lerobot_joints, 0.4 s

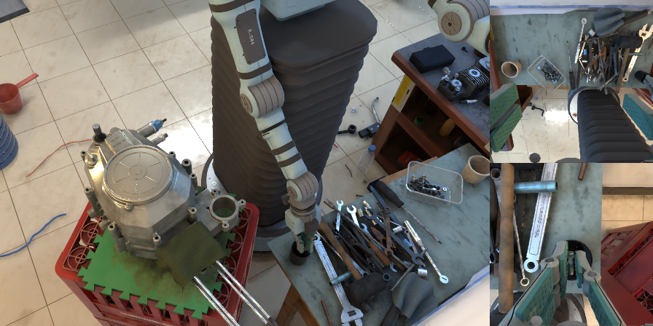R joints 22 -5 34 -8 -40 6, 428 -169 631, 29 0 -96, 0 -100 0, 9. L joints 69 0 46 0 -115 0, 552 212 1028, 0 0 -100, 0 -100 0, 120. Torso joints 397. Camera 731 -604 1740, -46 32 -83, 51 86 5
{"right_j1.pos": 22.2, "right_j2.pos": -4.8, "right_j3.pos": 34.4, "right_j4.pos": -7.6, "right_j5.pos": -39.7, "right_j6.pos": 6.3, "right_grip.pos": 7, "left_j1.pos": 68.6, "left_j2.pos": 0.0, "left_j3.pos": 46.0, "left_j4.pos": 0.0, "left_j5.pos": -114.6, "left_j6.pos": 0.0, "left_grip.pos": 100, "t1.pos": 397.3}

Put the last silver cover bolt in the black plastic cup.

{"right_j1.pos": 22.4, "right_j2.pos": -4.8, "right_j3.pos": 33.9, "right_j4.pos": -7.6, "right_j5.pos": -39.4, "right_j6.pos": 6.3, "right_grip.pos": 17, "left_j1.pos": 68.7, "left_j2.pos": 0.0, "left_j3.pos": 46.0, "left_j4.pos": 0.0, "left_j5.pos": -114.6, "left_j6.pos": 0.0, "left_grip.pos": 100, "t1.pos": 397.4}
